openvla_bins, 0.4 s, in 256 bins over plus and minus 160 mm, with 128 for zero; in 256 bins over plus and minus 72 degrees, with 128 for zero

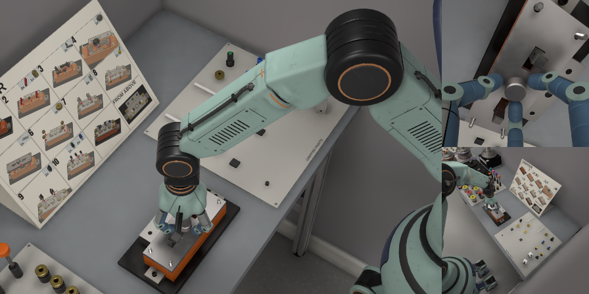R -71 152 1222, 0 58 81, -83 -46 33, 34, tips 0 -25 147, 21 12 146, -22 12 146. Base. Camera 1153, 0 -58 -81

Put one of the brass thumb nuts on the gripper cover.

129 120 120 128 127 127 62 128 128 128 128 128 129 128 128 128 128 128 128
